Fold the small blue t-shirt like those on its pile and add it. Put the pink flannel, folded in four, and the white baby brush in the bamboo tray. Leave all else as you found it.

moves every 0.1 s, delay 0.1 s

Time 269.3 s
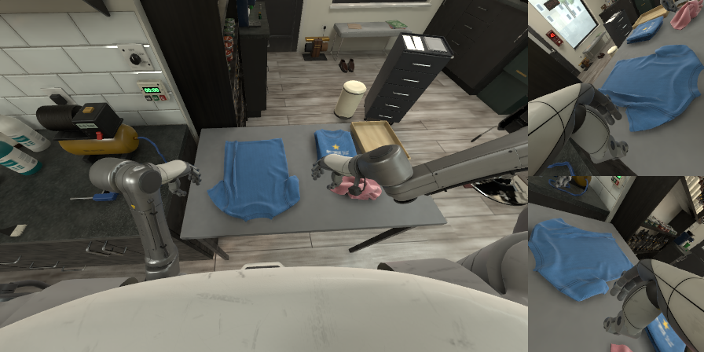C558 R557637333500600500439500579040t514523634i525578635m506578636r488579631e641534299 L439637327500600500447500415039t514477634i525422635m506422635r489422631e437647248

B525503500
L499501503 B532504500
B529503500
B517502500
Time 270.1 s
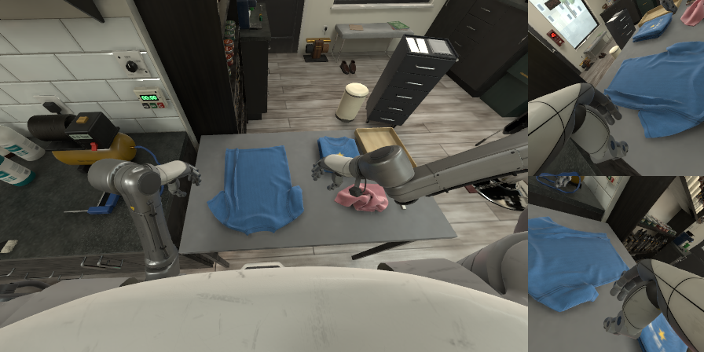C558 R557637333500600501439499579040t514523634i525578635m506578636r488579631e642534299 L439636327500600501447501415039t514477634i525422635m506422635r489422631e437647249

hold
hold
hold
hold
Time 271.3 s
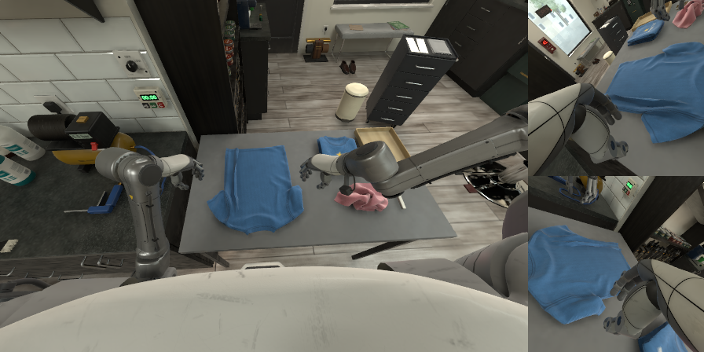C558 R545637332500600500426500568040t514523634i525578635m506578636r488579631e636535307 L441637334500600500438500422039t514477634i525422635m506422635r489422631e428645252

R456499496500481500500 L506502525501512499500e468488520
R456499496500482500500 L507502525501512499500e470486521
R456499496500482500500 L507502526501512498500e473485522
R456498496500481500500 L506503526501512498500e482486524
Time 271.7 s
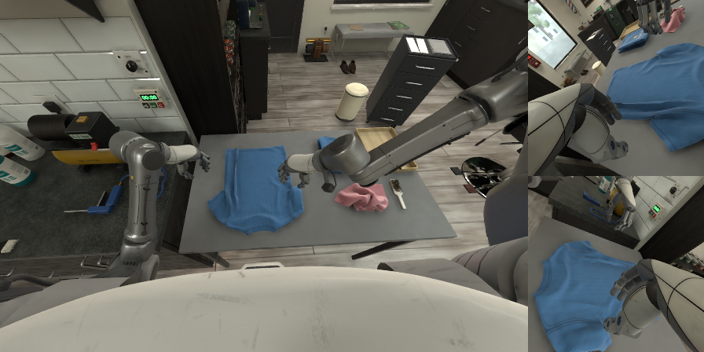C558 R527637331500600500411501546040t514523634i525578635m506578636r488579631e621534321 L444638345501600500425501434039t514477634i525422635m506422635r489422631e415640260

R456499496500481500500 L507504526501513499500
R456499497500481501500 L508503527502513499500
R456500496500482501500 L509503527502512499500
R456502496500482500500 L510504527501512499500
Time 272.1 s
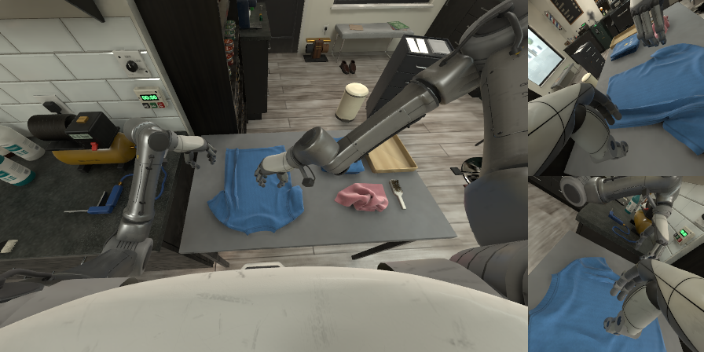C558 R508637330501600500402501519040t514523634i525578635m506578636r488579631e603532332 L447640356502600501414503449039t514477634i525422635m506422635r489422631e410635271

R455505494500481500500 L511506528501512498500
R455507494500481500500 L511507530501512498500
R455509494501482500500 L513509530501512499500e510486532
R456512494501482500500 L514510531501512499500
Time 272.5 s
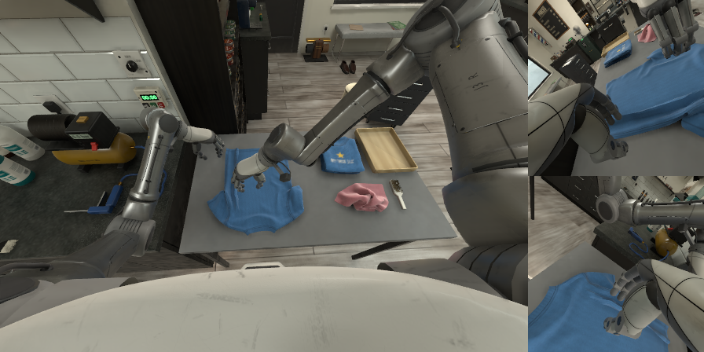C558 R490640328502600500400502492040t514523634i525578635m506578636r488579631e581531340 L451644369504600500406504465039t514477634i525422635m506422635r489422631e411629283

R457514493500482501500 L515512530501512499500
R457516494500481501500 L514513529502512499500
R458518494500481500500 L513515527502512499500
R459518495500482500500 L512517525501511499500
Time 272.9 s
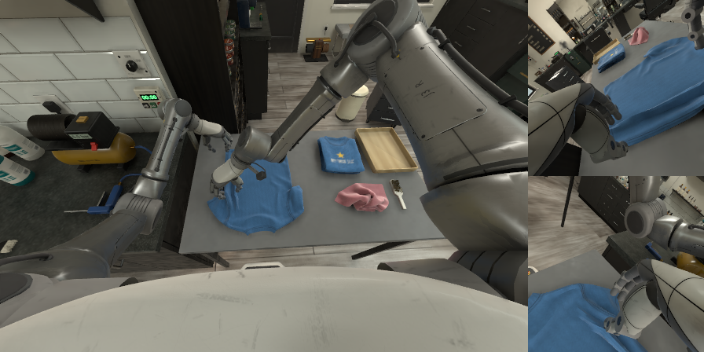C558 R473646326502600500405502468040t514523634i525578635m506578636r488579631e558535342 L457648380506600500402506481039t514477634i525422635m506422635r489422631e415622296

R463521495501485500500 L509518521501508500500
R469524496501488500500 L508518516501505500500
R477522496501491500500e473527494 L505515511501503500500e508492510
R484516497501494500500 L504512507501502500500e510492511
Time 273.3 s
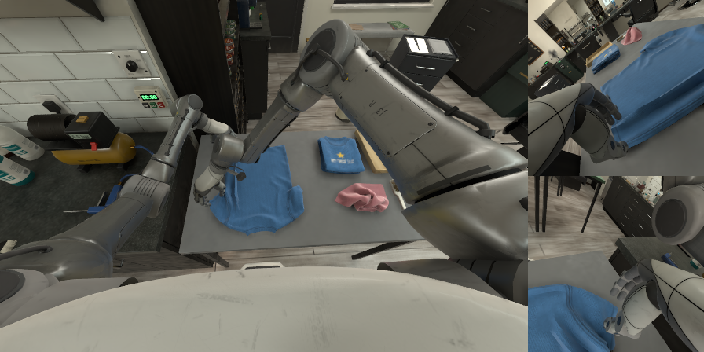C558 R457655324503600501415503447040t514523634i525578635m506578636r488579631e538543339 L461656389507600499400507493039t514477634i525422635m506422635r489422631e421615306

R492508498 L503506503
R498502499
R501500499500500501500
hold
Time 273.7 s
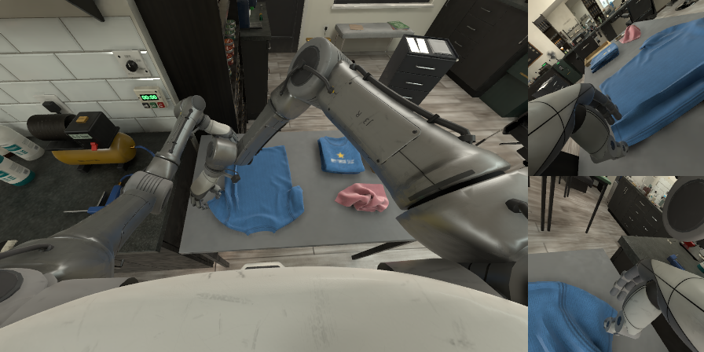C558 R453660324503600502418503443040t514523634i525578635m506578636r488579631e532549338 L462660392507600500400507495039t514477634i525422635m506422635r489422631e423613308

hold
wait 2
R502499499
R504499500 L502498499
L503498500
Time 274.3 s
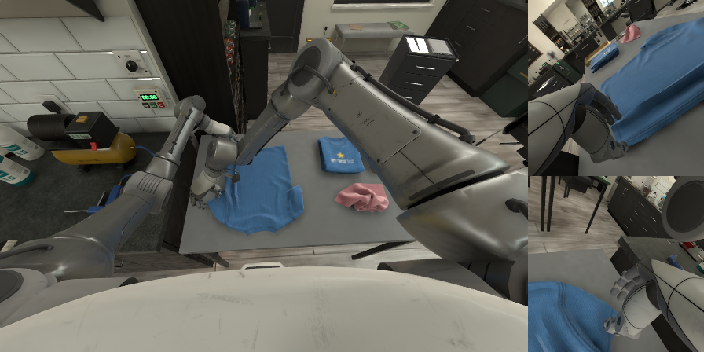C558 R453660324502600501418503443040t514523634i525578635m506578636r488579631e533549338 L461660392507600500400507495039t514477634i525422635m506422635r489422631e423613308

hold
L501499499
hold
hold
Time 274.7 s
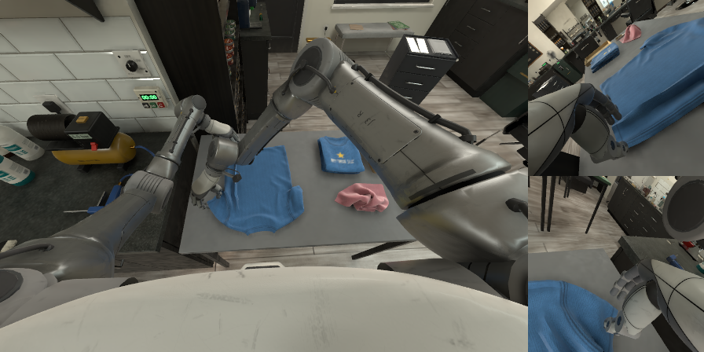C558 R453660324502600501418503443040t514523634i525578635m506578636r488579631e533549338 L462660392507600500400507495039t514477634i525422635m506422635r489422631e424613308

R501502498 L501502498
R500506498 L501505498
R500510498 L501509498
R500511498 L500512498
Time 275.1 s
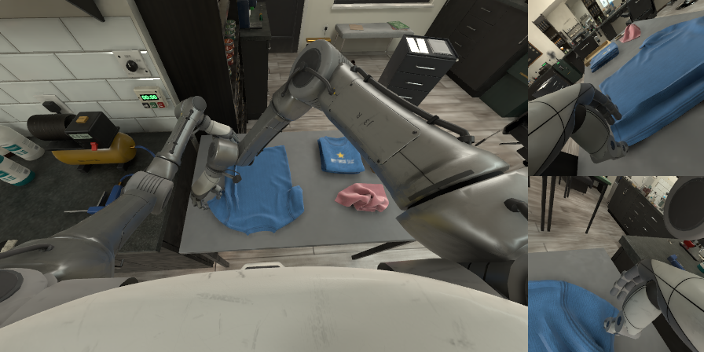C558 R453661324502600501418503443040t514523634i525578635m506578636r488579631e533550338 L462661392507600500400507495039t514477634i525422635m506422635r489422631e424613308

R500513497 L500513498
R499513497 L501512498
R500510498 L501509498
R501507499 L501507498
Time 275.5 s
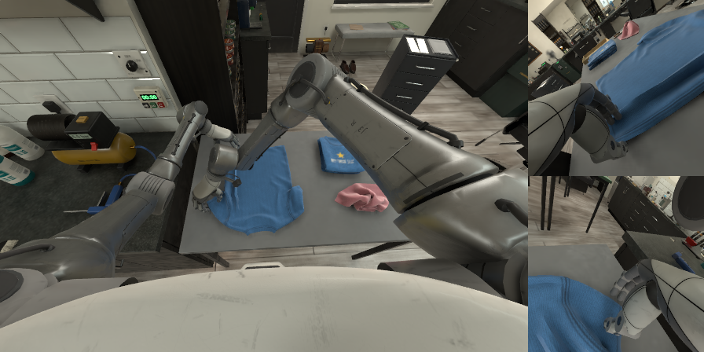C558 R453666323502600501418503443040t514523634i525578635m506578636r488579631e532555337 L462666392507600500400507495039t514477634i525422635m506422635r489422631e425614308

R501503499
Rt500501500
hold
Lt500499501
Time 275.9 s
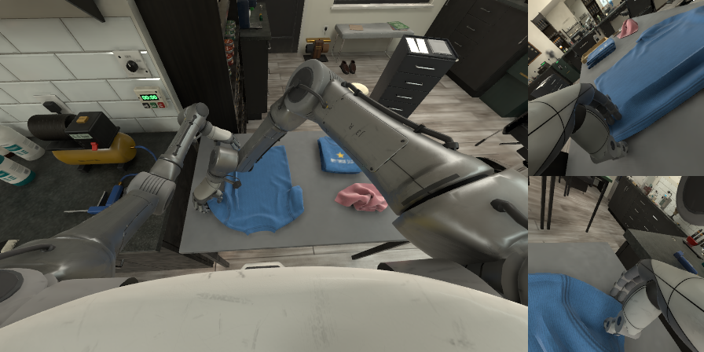C558 R452669324502600501418503443039t514523634i525578635m506578635r488579631e532557337 L461668392507600500400507495039t514477634i525422635m506422635r489422631e425614308

Rt501503500i500498500m500498500r500498500 Lt500498500i500501500m500502500r500502500
R502501500t501506500i500495500m500495500r500495500 Lt501495500i500504500m500505500r500505500
R503502501 L503502499t501495500m500505500r500505500
Rt501505500i500495500m500495500r500495500 L504502499i500504500m500505500r500505500
R504502501t501505500i500495500m500495500r500495500 L505502498t501495500i500504500m500505500r500505500
R504503501t501505500i500495500m500495500r500495500 L505502498t501494500i500504500m500505500r500505500
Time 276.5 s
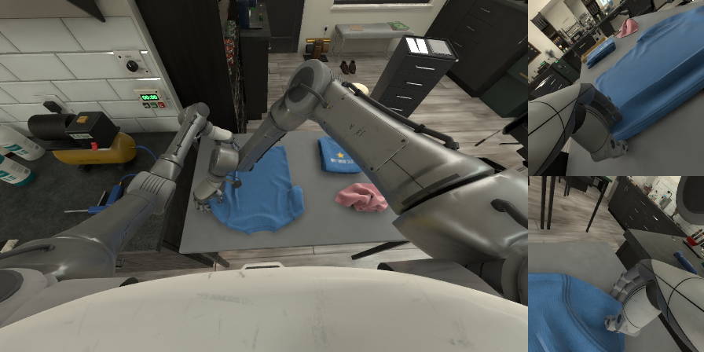C558 R453669324502600501418503443031t515527634i525574635m506573635r488574631e532557338 L462668392507600500400507495033t514476634i525426635m506427635r489427631e425614308

R504503501t501505500i500494500m500495500r500495500 L505502498t501494500i500504500m500505500r500505500
R504503501t501505500i499494500m500495500r500495500 L505502499t501493500i500504500m500505500r500505500
R504503501t501506500i499493500m500495500r500495500 L505502499t501493500i500504500m500505500r500505500
R504503501t501506500i500493500m500495500r500495500 L505502499t501492499i500504500m500505500r500505500
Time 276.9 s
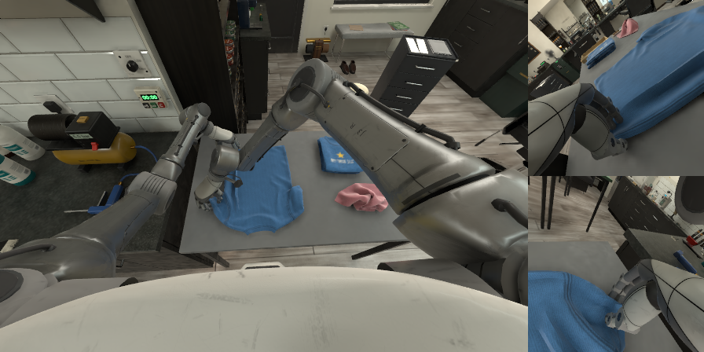C558 R453668325502600501418503443021t515531635i525569636m506566635r488567631e533557338 L463668392506600500400506495025t515473635i525431635m506434635r489434631e426614309

R504503501t501506500i500493500m500495500r500495500 L505502498t501492499i500505500m500505500r500505500
R504503500t501507500i500493500m500495500r500495500 L504502498t501492499i500505500m500505500r500505500
R504503500t501507500i500492500m500495500r500495500 L504502499i500505500m500505500r500505500
Rt501507500i500492499m500494500r500495500 L504501499t501495500i500505500m500505500r500505500
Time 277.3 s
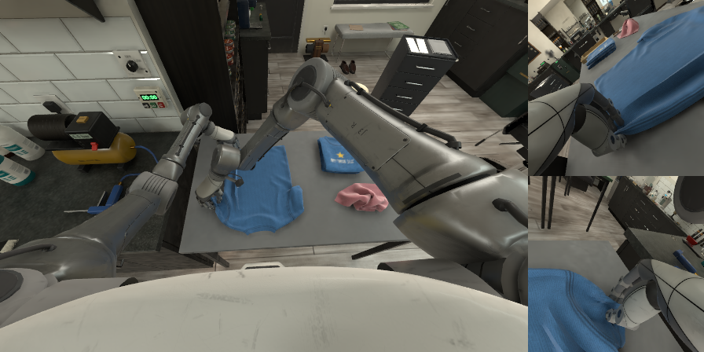C558 R454668326502600502418503443008t516536635i525561636m506560636r488561631e533557338 L464668392507600500400507495011t516466634i525437635m506440635r489440632e426614308

R503503499t501507500i500492498m500494500r500495500 Lt501496500i500505500m500505500r500506500
Rt501503499m500494499r500495500 Lt501496500i500505500m500505500r500506500
Rt501510497i498493498m500496498r500495500 Lt501495500i500505500m500505500
Rt502520493i496488495m499493496 Lt501494500i500505500
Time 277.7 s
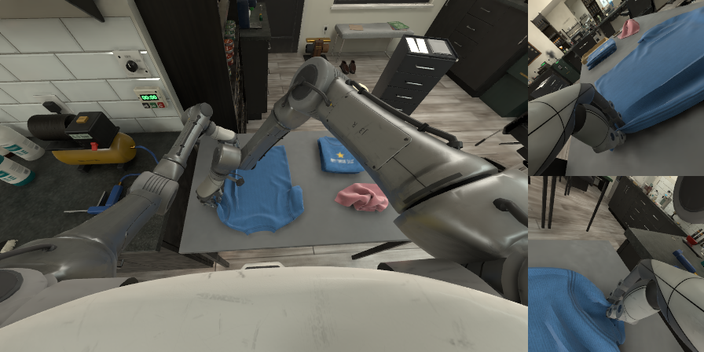C558 R455668326502600502418503443000t517539636i526556636m507557637r488554632e534556338 L465668392507600500400507495001t517462635i525442636m506445636r489447632e427614308

Rt503528489i495484493m499491495 Lt501493500i500506499m500501500
Rt504529489 L500502498t501490497i499505498m500504498
Rt503528489 Lt502480493i497510496m499507496
Rt503528489 Lt503472489i496514494m499510495
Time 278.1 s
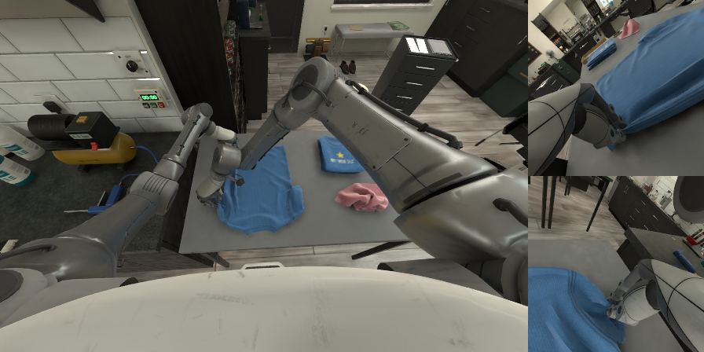C558 R455668326502600502418503443000t517540635i525555636m506556636r488551632e534557338 L465668392507600500400507495000t516461636i526446636m507446637r489449632e427614308

Rt503528489 Lt503472489i496515494
Rt503528489 Lt503472489
Rt503528489 Lt503473489i494513494
Rt503528489 Lt503473489i494512495
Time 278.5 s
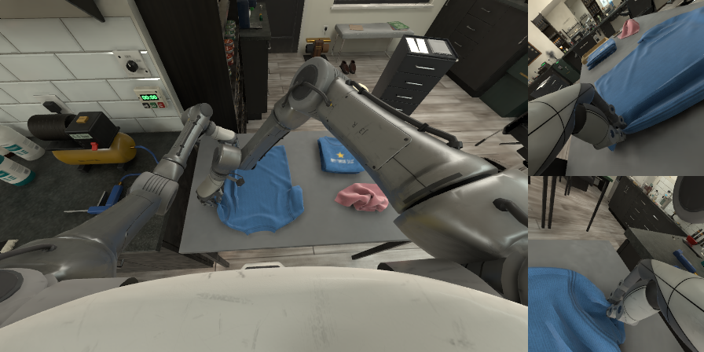C558 R455668326502600502418503443000t517540635i525555636m507556636r488551632e534557338 L465668392507600500400507495000t517460635i527448635m506447636r489449632e427614308

Rt503528489 Lt503473489
Rt503528489 Lt503473489
Rt503528489 Lt503473489
Rt503528489 Lt503473489
Rt503528489 Lt503473489
R501501498t503528489 L500500499t503473489
R500498497t503528489 L499498499500500501500t503473489
R498494495499499501500t503528489 L498496499t503473489
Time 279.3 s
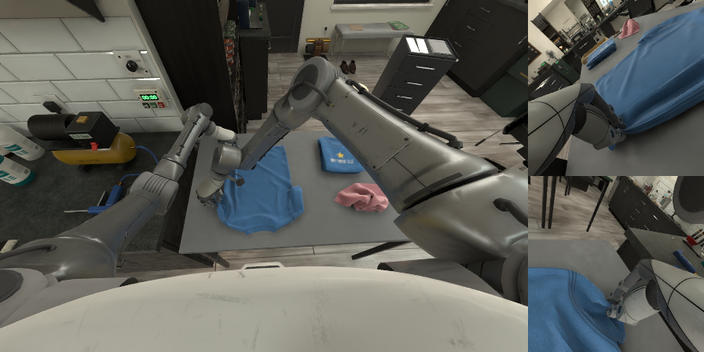C558 R455668326502600502418503443000t517540635i525555636m507556636r488551632e534556338 L465668392507600500400507495000t517460635i525447635m506447636r489449632e427614308

R497491494t503528489 L497494498500500501500t503473489
R496491493500498501500t503528489 L497492498500500501500t503473489
R495492492500498500500t503528489 L496493498t503473489
R493493491500497500500t503528489 L495494498500500501500t503473489
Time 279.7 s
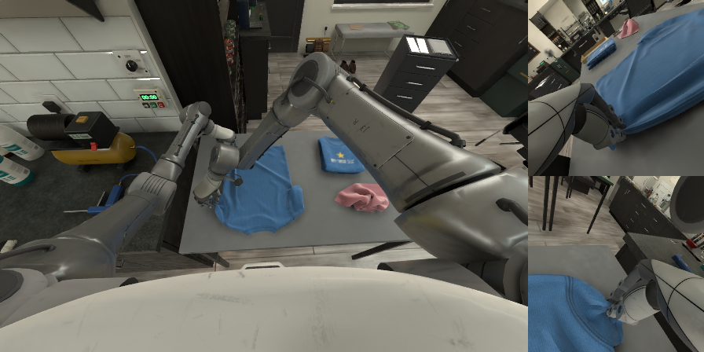C558 R454666324502600501419502441000t517541635i525555636m507556636r488551632e533555338 L464666392506600500400506495000t517460635i525447635m506447636r489449632e426614307

R493494491499497501500t503528489 L494495498t503473489
R492495490499497501500t503528489 L493495498500500501500t503473489
R492495489499497501500t503528489 L493496499t503473489
R492496489500497501500t503528489 L493497499500500501500t503473489
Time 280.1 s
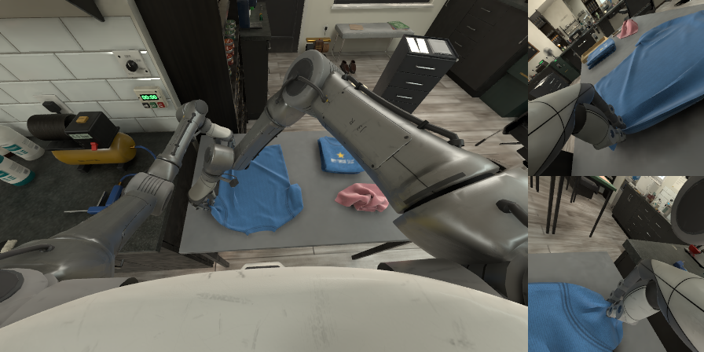C558 R450663320501600500422501437000t517541635i525556636m507556636r488551632e530553337 L460664391505600500400505495000t517460635i525447635m506447636r489449632e424614307

R492498490500497501500t503528489 L493498498t503473489
R494499492t503528489 L495498498t503473489
R496499494500499500500t503528489 L497498499t503473489
Rt503528489 Lt503473489
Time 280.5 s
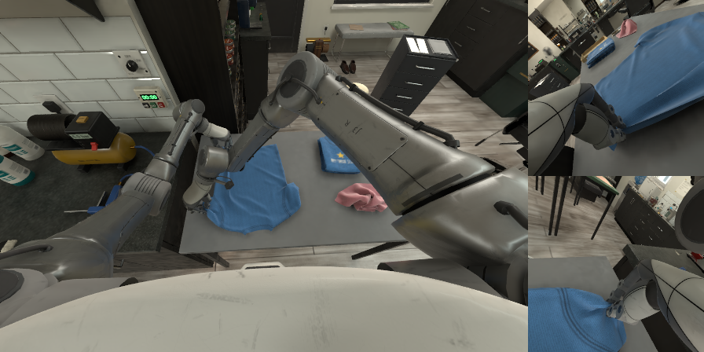C558 R446662316500600500424500435000t517541635i525556636m507556636r488551632e527553336 L458664391504600500400504495000t517460635i525447635m506447636r489449632e422614307

Rt503528489 L500499499t503473489
R501499498t503528489 Lt503473489
R501499498t503528489 Lt503473489
Rt503528489 Lt503473489
Rt503528489 Lt503473489
